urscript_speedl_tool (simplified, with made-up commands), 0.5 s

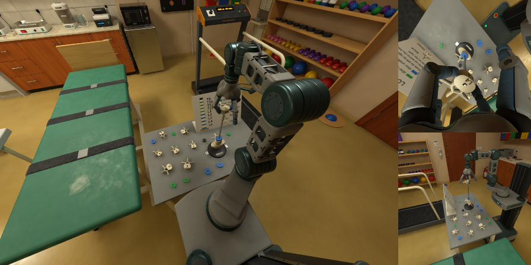R 132 456 515, 0 100 0, -93 0 -37, 44, tips 0 -31 157, 97 0 156, 0 32 157, -97 0 156. Base. Head -22 52. Camera 855, 0 78 62, 100 0 0

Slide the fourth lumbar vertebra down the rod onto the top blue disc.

speedl(in_tool([0.000, 0.000, 0.032, 0.00, 0.00, 0.00]), a=5)
rq_move(209)
set_thumb([0.000, 0.000, 0.000])
set_index([0.000, 0.000, 0.000])
set_middle([0.000, 0.000, 0.000])
set_ring([0.000, 0.000, 0.000])
set_base([0.000, 0.000, 0.000])
set_head([0.00, 0.00])
